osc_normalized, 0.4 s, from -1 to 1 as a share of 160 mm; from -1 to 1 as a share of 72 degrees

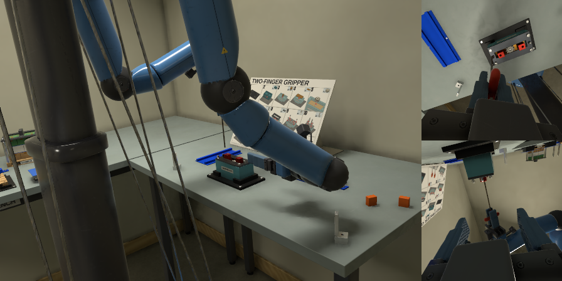R 355 -135 921, 22 98 0, -98 22 0, 80. L 422 72 1016, 0 -1 -100, -69 -72 1, 16. Base. Camera -410 -699 1238, 68 68 -27, 68 -72 -10

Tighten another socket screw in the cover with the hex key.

[0.000, 0.000, 0.000, 0.000, 0.000, 0.000, -0.71, -0.061, 0.012, 0.003, 0.002, -0.002, 0.596, 0.81, 0.000, 0.000, 0.000]
